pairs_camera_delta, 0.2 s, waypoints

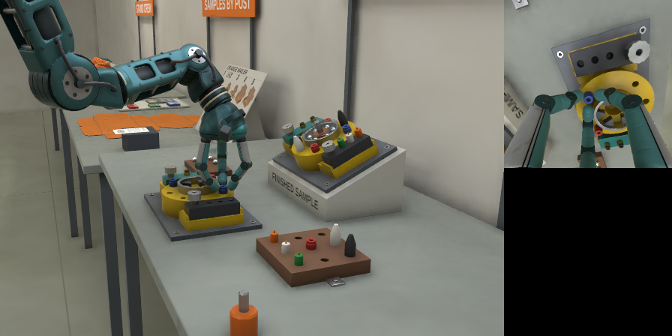R -58 29 1119, 0 96 27, -91 -11 39, 21, tips 0 -17 152, 18 10 152, -16 9 152. Base. Camera 400, 0 -96 -27

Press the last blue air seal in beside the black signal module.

position x=+12 y=-16 z=-21 rotation rx=+0.1 ry=-0.3 rz=-0.3 grip=+8 thumb thumb_x=+0 thumb_y=-7 thumb_z=+0 index index_x=+1 index_y=+1 index_z=+0 middle middle_x=-3 middle_y=+2 middle_z=+0 | base forward=+0 left=+0 turn_left=+0.0
